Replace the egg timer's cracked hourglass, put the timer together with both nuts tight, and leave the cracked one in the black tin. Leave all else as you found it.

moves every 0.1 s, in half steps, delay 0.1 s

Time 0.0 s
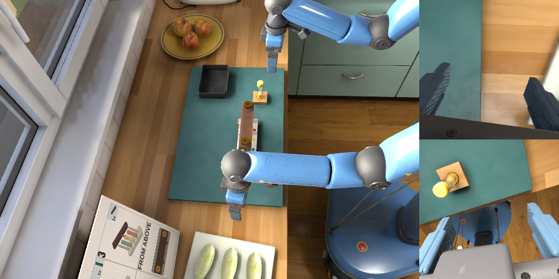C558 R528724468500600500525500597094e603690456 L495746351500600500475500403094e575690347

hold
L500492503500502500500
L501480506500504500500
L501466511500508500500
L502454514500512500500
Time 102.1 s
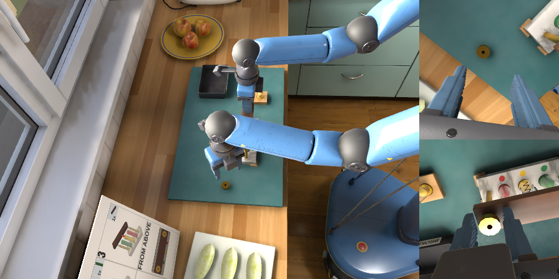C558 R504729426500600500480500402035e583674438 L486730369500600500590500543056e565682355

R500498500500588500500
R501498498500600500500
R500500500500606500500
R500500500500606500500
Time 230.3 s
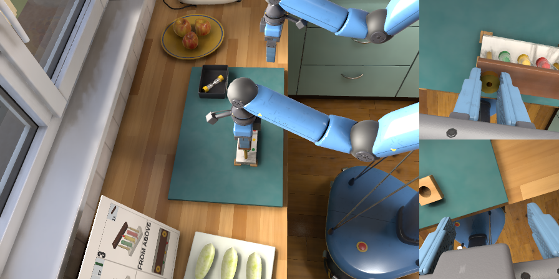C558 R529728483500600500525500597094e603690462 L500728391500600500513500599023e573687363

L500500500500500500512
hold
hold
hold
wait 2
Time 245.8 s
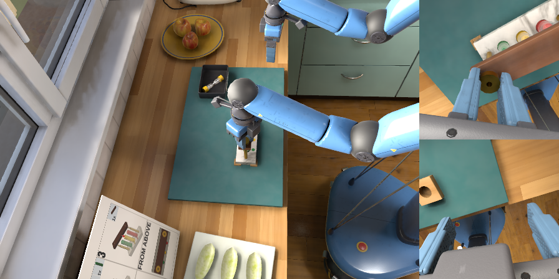C558 R529728483500600500525500597094e603690462 L500728391500600500575500566024e573687363

L502498501500582500500
L502498501500586500500
L500498503500588500500
L500498503500588500500
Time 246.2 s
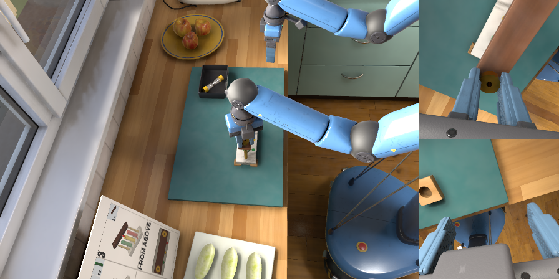C558 R528728483500600500525500597094e603690462 L500728391500600500599500512024e573687363

L502500501500588500500
L502500501500588500500
L502500501500588500500
L502500501500588500500
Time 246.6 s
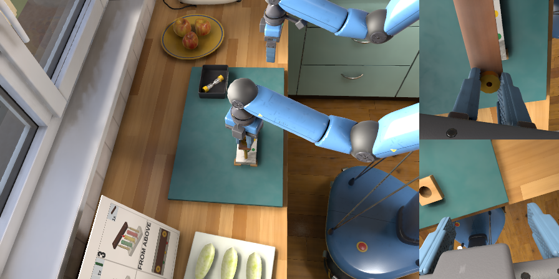C558 R529728483500600500525500597094e603690462 L500728391500600500585500448024e573687363

L502500501500588500500
L502500501500588500500
L502500501500588500500
L502500501500588500500
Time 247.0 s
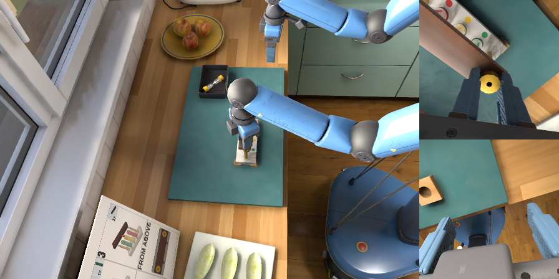C558 R529728483500600500525500597094e603690462 L500728391500600500534500406024e573687363

L503500500500588500500
L503500500500588500500
L501500498500588500500
L501500498500588500500
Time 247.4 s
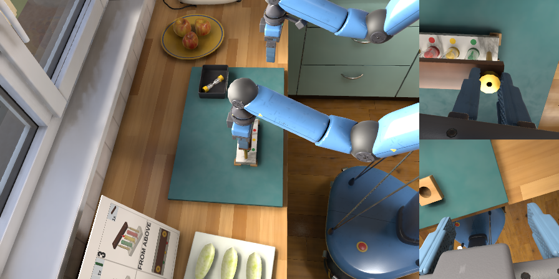C558 R529728483500600500525500597094e603690462 L500728392499600500475500403024e573687363

L501500498500586500500
L501500498500588500500
L502500497500588500500
L502500497500588500500
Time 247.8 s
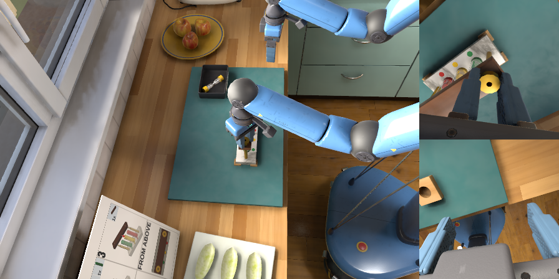C558 R529728483500600500525500597094e603690462 L500728392500600500416500446024e573687363

L502500497498588499500
L501500498498588499500
L501500498500588500500
L501500498500588500500
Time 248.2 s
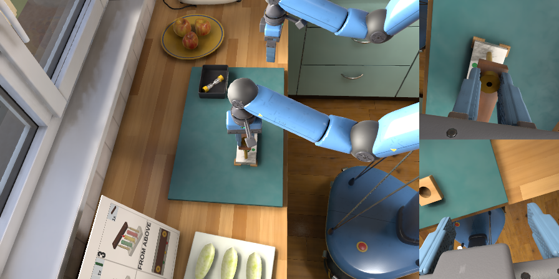C558 R529728483500600500525500597094e603690462 L501728392500600500401500511024e573687363

L501500498500588500500
L501500498500588500500
L500500497500588500500
L498500499500588500500
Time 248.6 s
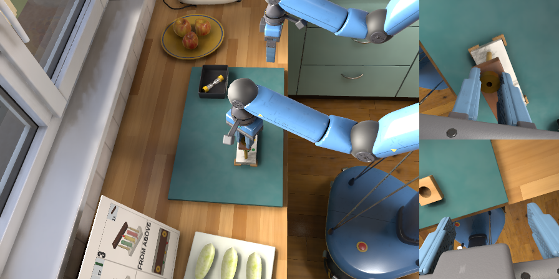C558 R529728483500600500525500597094e603690462 L501729391500600500423500564024e573687363

L498500499499586502500
L498500499499576502500
L498500499500564500500
L497500500500548500500
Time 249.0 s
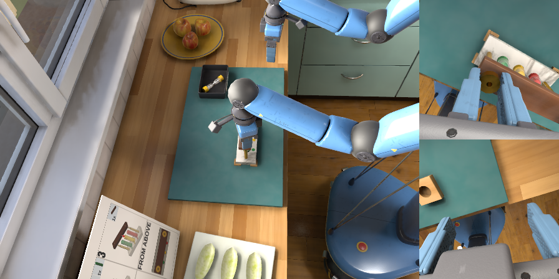C558 R529728483500600500525500597094e603690462 L501729391500600500479500598024e573687363

L497500500500534500500
L498500499500518500500
hold
hold
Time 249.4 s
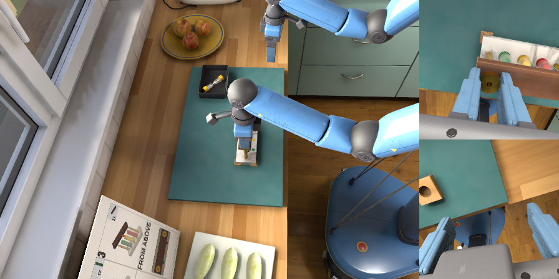C558 R529728483500600500525500597094e603690462 L500729391500600500512500599024e573687363

L499500502500500500515
L499500502500500500510
hold
hold
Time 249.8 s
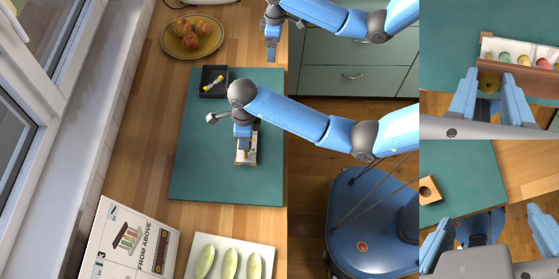C558 R529728483500600500525500597094e603690462 L500729391500600500513500599037e573687363

R500500500 L500500500
hold
hold
hold
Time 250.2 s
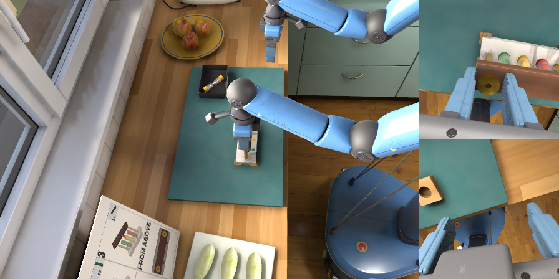C558 R529728483500600500525500597094e603690462 L500729392500600500512500599034e573687363

hold
L500500500500484500500
L500500500500466500500
L503498500500448500500
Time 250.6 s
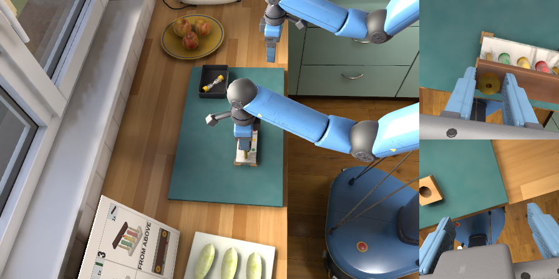C558 R529728483500600500525500597094e603690462 L500729391500600500504500600034e573687363

L503498500500430500500
L501500498500414500500
L500500500500400500500
L500500500500394500500
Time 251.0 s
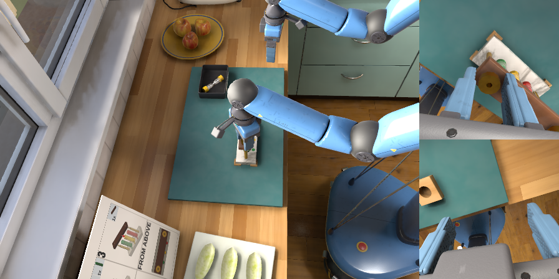C558 R529728483500600500525500597094e603690462 L500729391500600500449500586034e573687363

L500500500500394500500
L500500500500394500500
L500498500500394500500
L500498500500392500500
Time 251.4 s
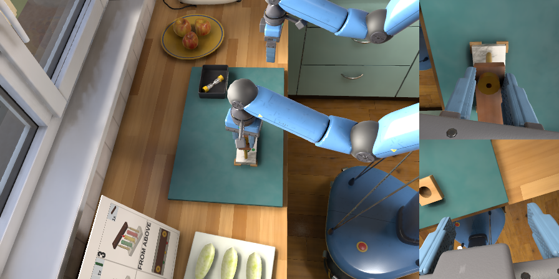C558 R529728483500600500525500597094e603690462 L500729391500600500402500522034e573687363

L500500500500392500500
L500500500500394500500
L500498500500394500500
L500498500500394500500
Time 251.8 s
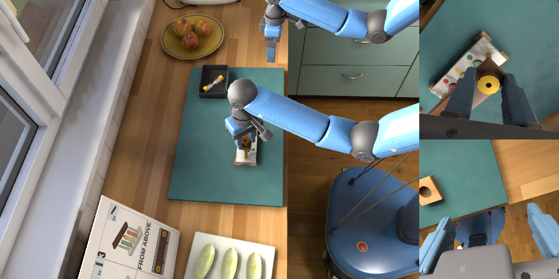C558 R529728483500600500525500597094e603690462 L500729391500600500418500443034e573687363

L502500501500394500500
L503500500500394500500
L501500498500392500500
L500500500500392500500
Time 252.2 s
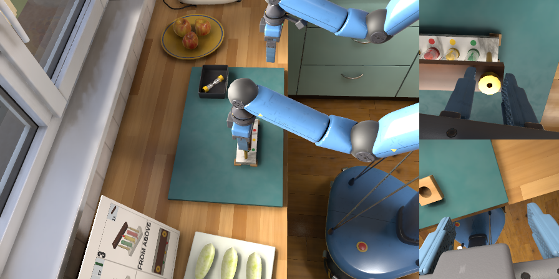C558 R529728483500600500525500597094e603690462 L501729392500600500485500401034e573687363

L500500500500394500500
L500498500502394501500
L500498500502394501500
L500500500500394500500
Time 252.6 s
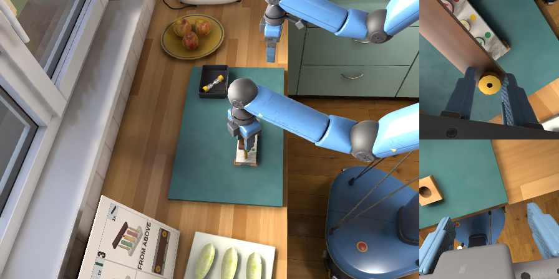C558 R529728483500600500525500597094e603690462 L500729392499600500562500421034e573687363

L500500500501394498500
L501500498500394500500
L501500498500392500500
L502500501500392500500
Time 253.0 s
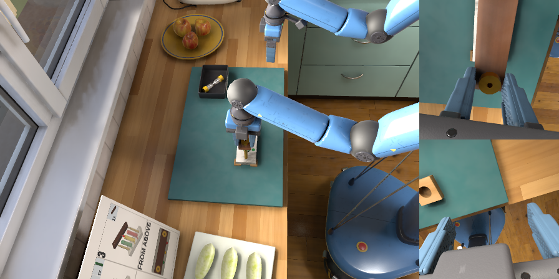C558 R529728483500600500525500597094e603690462 L500729391500600500600500491034e573687363

L500498500500396500500
L500498500500408500500
L500500500502422501500
L501500498500440500500
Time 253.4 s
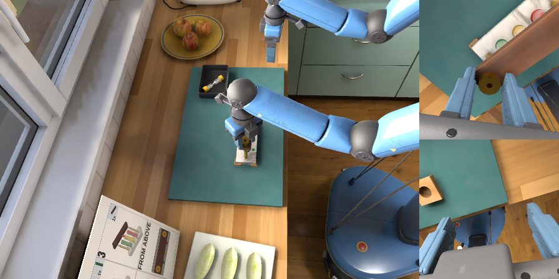C558 R529728483500600500525500597094e603690462 L500729392500600500579500561034e573687363

L501500498500458500500
L500500500500478500500
hold
hold
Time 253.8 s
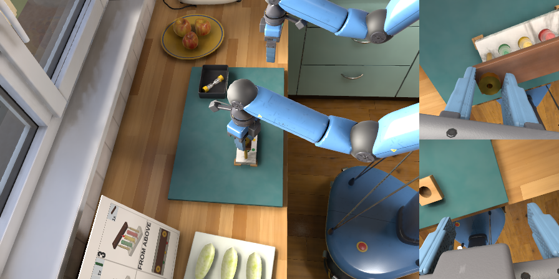C558 R529728483500600500525500597094e603690462 L500729391500600500560500580034e573687363

L502498501500500500465
hold
hold
hold
hold
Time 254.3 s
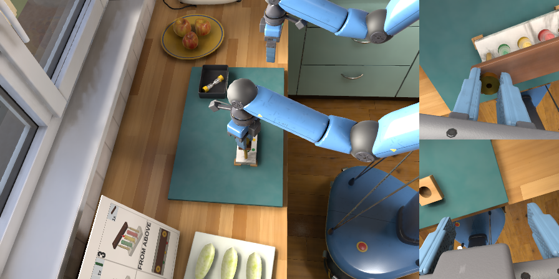C558 R529728483500600500525500597094e603690462 L500729391500600500560500580023e573687363

hold
L500500500500514500500
L500500500500530500500
L500500500500544500500
L500500500500556500500
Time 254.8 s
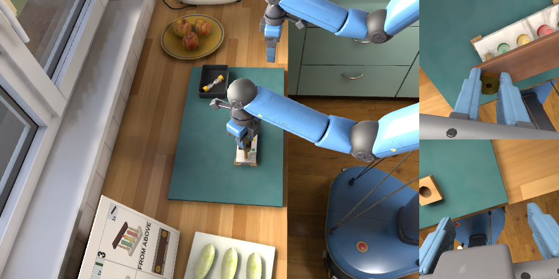C558 R529728483500600500525500597094e603690462 L500729392500600500569500573023e573687363

L500500500500572500500
L500500500500582500500
L501500498500586500500
L501500498500588500500
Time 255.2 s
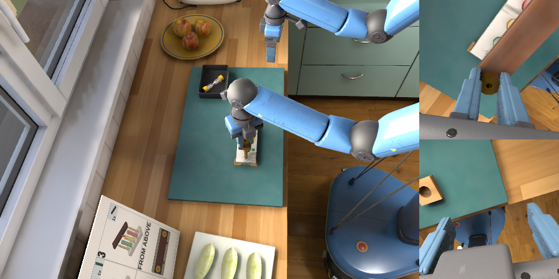C558 R529728483500600500525500597094e603690462 L500729392500600500596500528023e573687363

L501500498500588500500
L501500498500588500500
L501500498500588500500
L501500498500588500500
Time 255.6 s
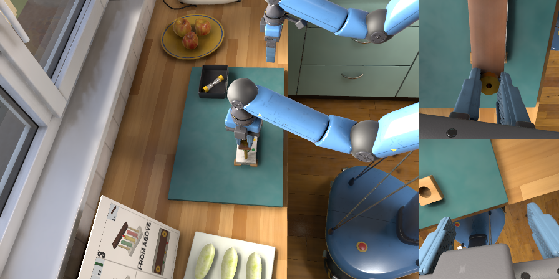C558 R529728483500600500525500597094e603690462 L500729392500600500595500470023e573687363

L501500498500588500500
L501500498500588500500
L501500498500588500500
L501500498500588500500
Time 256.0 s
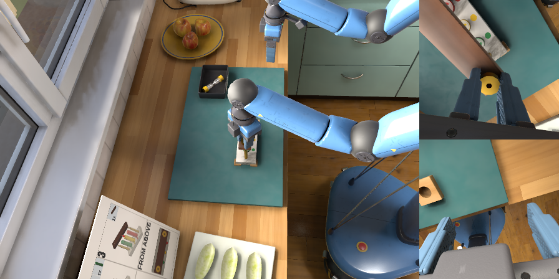C558 R529728483500600500525500597094e603690462 L501729392500600500549500413023e573687363

L500500500500588500500
L500500500500588500500
L500500500500588500500
L500500500500588500500
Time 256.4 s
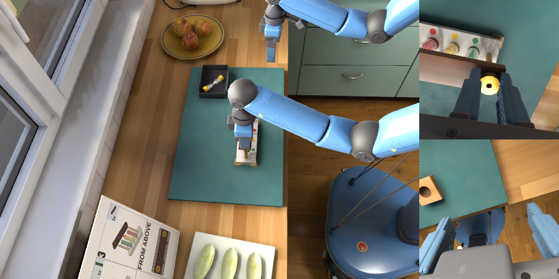C558 R529728483500600500525500597094e603690462 L501729391500600500484500401023e573687363

L500500500500588500500
L500500500500588500500
L500500500500588500500
L500500500500588500500
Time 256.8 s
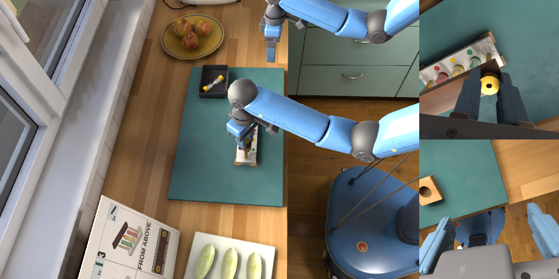C558 R529728483500600500525500597094e603690462 L501729391500600500426500433023e573687363

L500500500500588500500
L500500500500588500500
L500500500500586500500
L500500500500588500500
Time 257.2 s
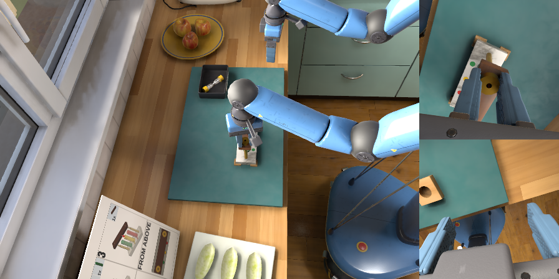C558 R529728483500600500525500597094e603690462 L501729391500600500401500486023e573687363

L500500500500588500500
L500500500500588500500
L502500501500588500500
L502500501500588500500
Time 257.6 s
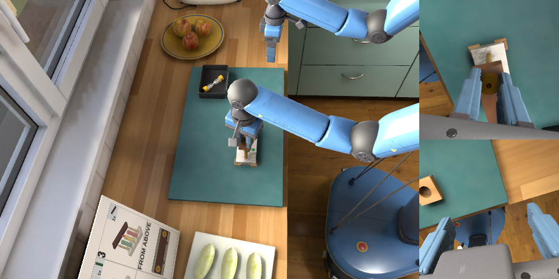C558 R529728483500600500525500597094e603690462 L500729391500600500418500558023e573687363

L502500501500588500500
L502500501500586500500
L502500501500576500500
L502500501500564500500
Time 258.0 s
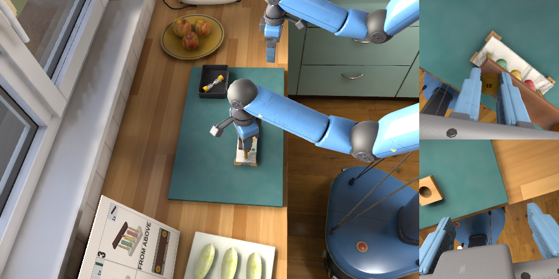C558 R529728483500600500525500597094e603690462 L500729391500600500471500596023e573687363

L500500500500550500500
L501500498500534500500
L501500498500518500500
hold
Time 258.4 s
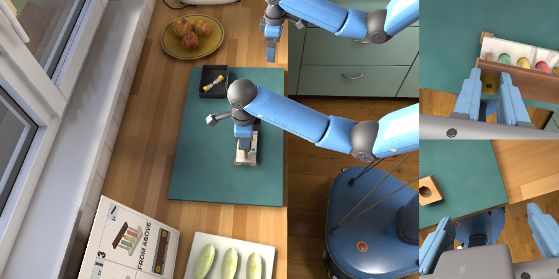C558 R529728483500600500525500597094e603690462 L500729391500600500510500599023e573687363

hold
L500500500500500500514
L500500500500500500512
hold
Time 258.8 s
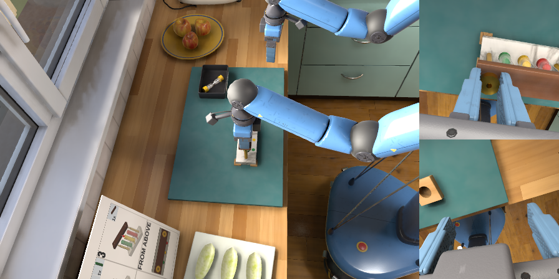C558 R529728483500600500525500597094e603690462 L500729391500600500513500599024e573687363

hold
hold
hold
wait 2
L503500500500484500500
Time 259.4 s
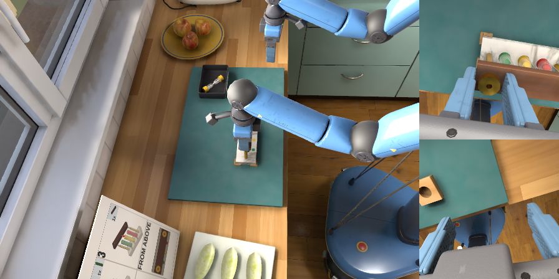C558 R529728483500600500525500597094e603690462 L500729391500600500513500599035e573687363

L501500498500466500500
L500500500500448500500
L500498500500432500500
L500498500500414500500
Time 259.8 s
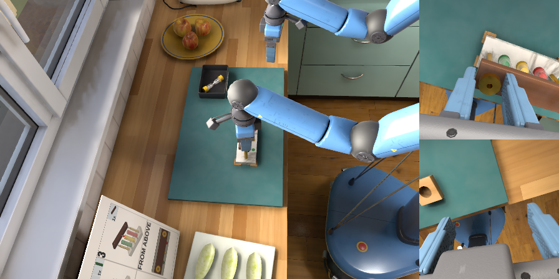C558 R529728483500600500525500597094e603690462 L500729391500600500495500600035e573687363

L500500500500400500500
L501500498500396500500
L503498500500394500500
L502498501500394500500
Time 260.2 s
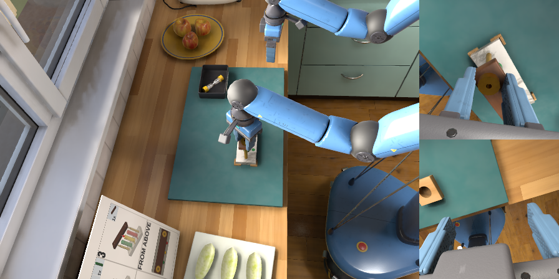C558 R529728483500600500525500597094e603690462 L500729391500600500433500574035e573687363

L500500500500396500500
L500500500500394500500
L500500500500394500500
L500500500500394500500
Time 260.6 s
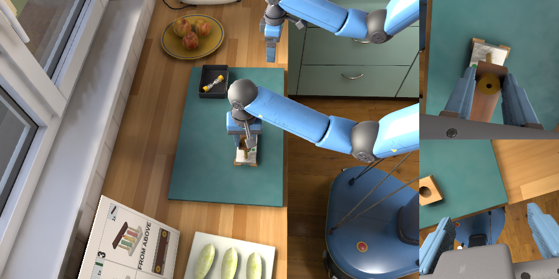C558 R529728483500600500525500597094e603690462 L500729391500600500400500503035e574687363

L500498500500394500500
L500498500500394500500
L501498498500396500500
L503498500500396500500
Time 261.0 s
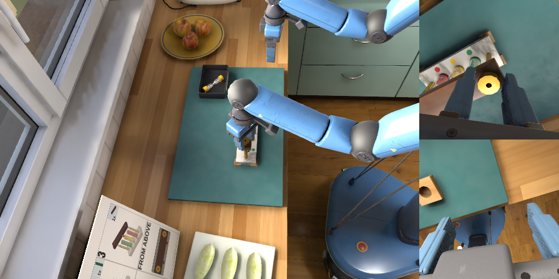C558 R529728483500600500525500597094e603690462 L500729391500600500437500423035e573687363

L502500501500394500500
L500500500500394500500
L500498500502394501500
L500498500502394501500
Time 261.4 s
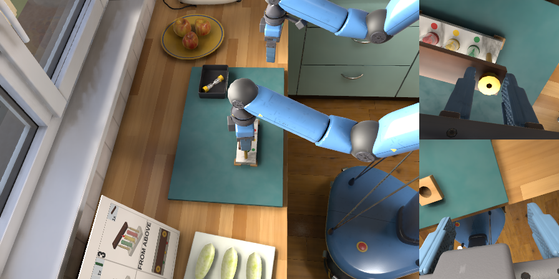C558 R529728483500600500525500597094e603690462 L501729391500600500502500400035e573687363

L500500500500394500500
L501500498500394500500
L503498500500394500500
L502498501500394500500
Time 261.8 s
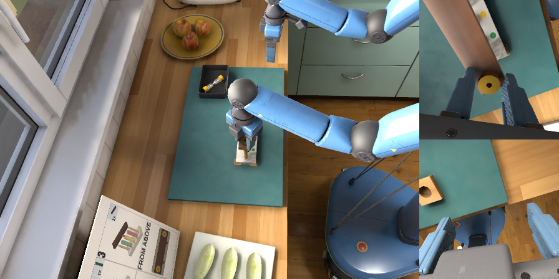C558 R529728483500600500525500597094e603690462 L501729391499600500580500440035e574687363

L500500500502396501500
L500500500502396501500
L498500499500396500500
L498498499500408500500
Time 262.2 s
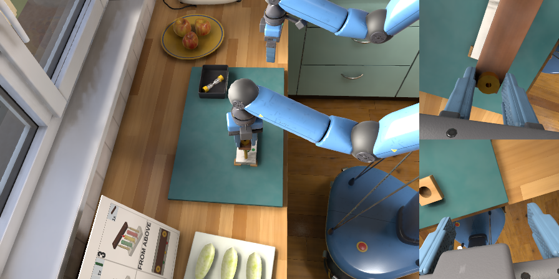C558 R529728483500600500525500597094e603690462 L501729391499600500599501517035e574687363

L500498500500422500500
L501500498500440500500
L501500498500458500500
L500500500500478500500
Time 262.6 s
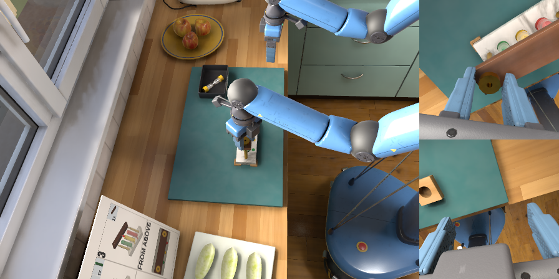C558 R529728483500600500525500597094e603690462 L500729391500600500572500570035e573687363

hold
hold
L503498500500502500465
hold
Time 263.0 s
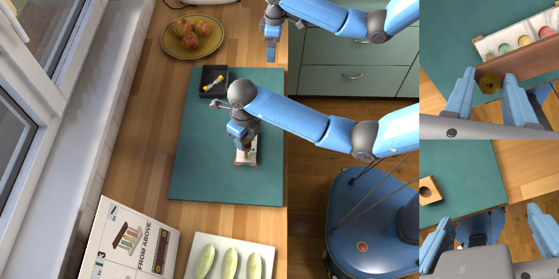C558 R529728483500600500525500597094e603690462 L500729391500600500564500576035e573687363

L500500500
L500500500
hold
hold
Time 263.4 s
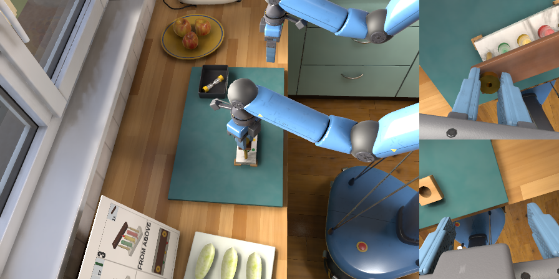C558 R529728483500600500525500597094e603690462 L500729391500600500565500576025e573687363

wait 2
L500500500500508500500
L500500500500520500500
L500500500500530500500
L500500500500540500500
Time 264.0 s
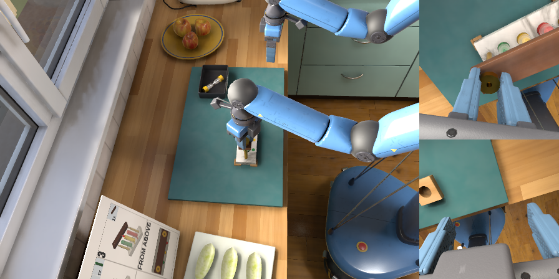C558 R529728483500600500525500597094e603690462 L500729391500600500570500571024e573687363

L500500500500550500500
L500500500500558500500
L500500500500562500500
L500500500500562500500
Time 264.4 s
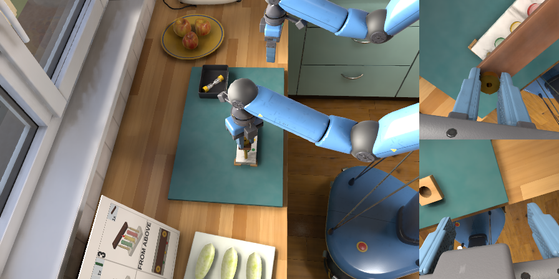C558 R529728483500600500525500597094e603690462 L500729391500600500589500546024e573687363

L500500500500560500500
L500500500500560500500
L500498500500562500500
L502498501500562500500
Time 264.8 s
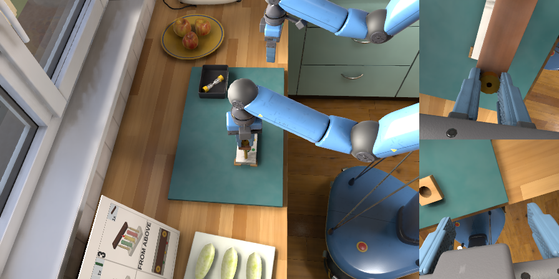C558 R529728483500600500525500597094e603690462 L500729391499600500600500495024e573687363

L502498501500562500500
L502498501500562500500
L502498501500562500500
L502498501500560500500
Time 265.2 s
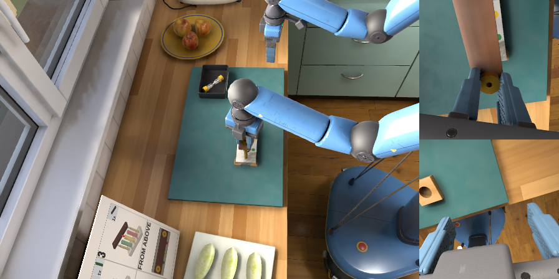C558 R528728483500600500525500597094e603690462 L500729391499600500589501455024e574687363

L501500498500554500500
L501500498500546500500
L502500501500534500500
L502498501500524500500
